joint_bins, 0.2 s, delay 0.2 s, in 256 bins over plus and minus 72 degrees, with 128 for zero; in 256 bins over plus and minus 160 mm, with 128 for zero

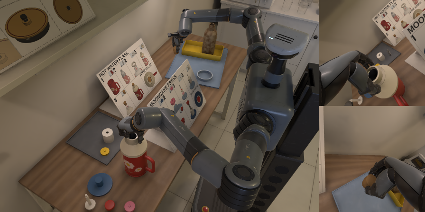R joints 88 98 -91 93 -110 73 -102, 556 -492 197, 0 0 -100, 49 -87 0, 32, tips 17 21 123, 26 69 125, 6 68 124, -14 43 56. L joints 109 106 -107 133 84 -47 34, 522 272 242, -1 0 -100, -95 32 1, 61, tips 17 -8 123, 27 -85 124, 6 -85 125, -13 -40 67. Torso joints 618. Base. Camera 212 836 1055, 23 -67 -71, -95 -33 0

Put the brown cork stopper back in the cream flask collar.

128 128 128 128 128 128 128 43 128 128 128 128 128 128 128 128 128 128 128 128 133 116 124 128 123 103 173 162 128 128 128 128 128 128 128 128 128 128 128 128 128 128 128 128
